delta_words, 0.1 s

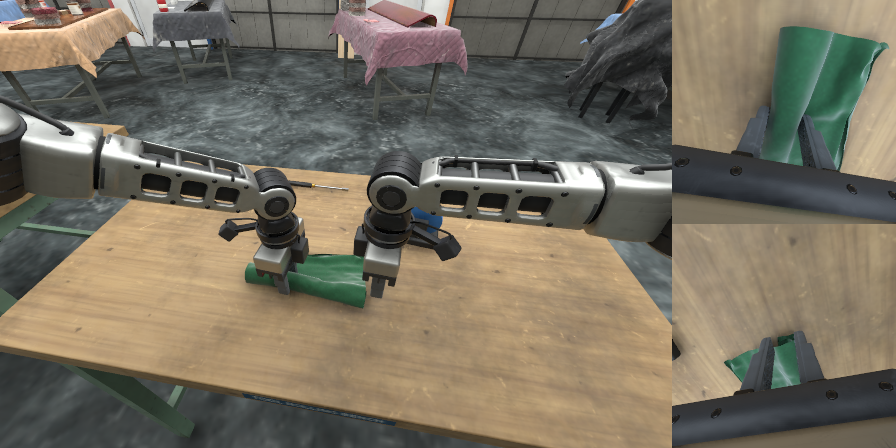R 73 408 291, 0 100 0, -25 0 -97, 24. L -94 460 337, 0 100 0, 25 0 97, 35. Base. Camera 1326, 0 68 73, 100 0 0

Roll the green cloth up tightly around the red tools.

L away 2 tipaway 0 close 4 B500500500
